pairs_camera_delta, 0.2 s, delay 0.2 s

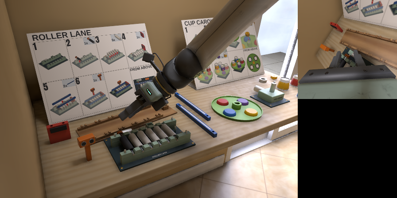R -60 43 647, -74 60 30, 33 -7 94, 38. Base. Camera 425, 1 -88 -47

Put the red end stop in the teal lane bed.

position x=-62 y=-4 z=-6 rotation rx=+7.2 ry=-13.0 rz=-8.0 | base forward=+0 left=+0 turn_left=+0.0
